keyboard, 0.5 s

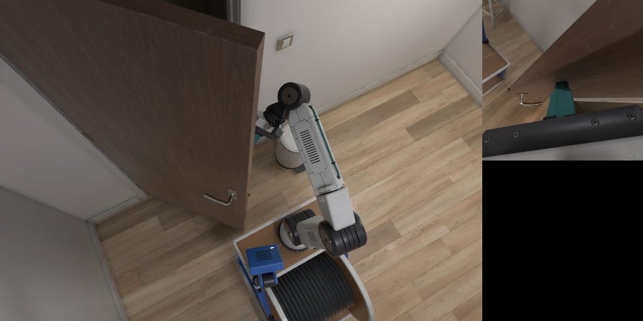R 19 954 418, -63 66 -41, -74 -66 7, 0. Camera 2413, 0 93 36, 100 -1 0

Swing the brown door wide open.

> a45 s114 k3 q9 j1
